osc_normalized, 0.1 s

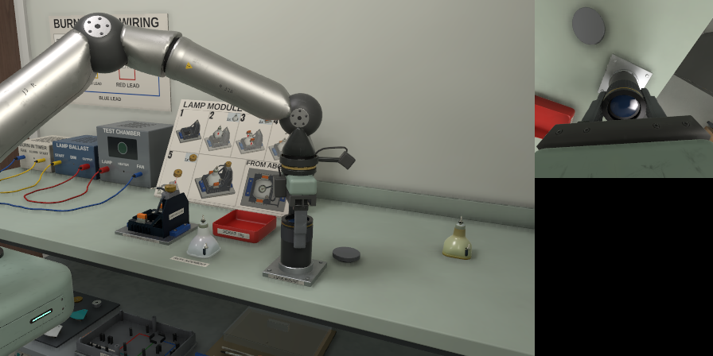R 463 425 76, 0 0 -100, 52 -85 0, 58. Base. Camera 775 -348 405, -42 87 -26, 90 44 2

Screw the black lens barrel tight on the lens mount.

[0.000, 0.000, 0.000, 0.000, 0.000, 0.000, -0.43, 0.000, 0.000, 0.000]
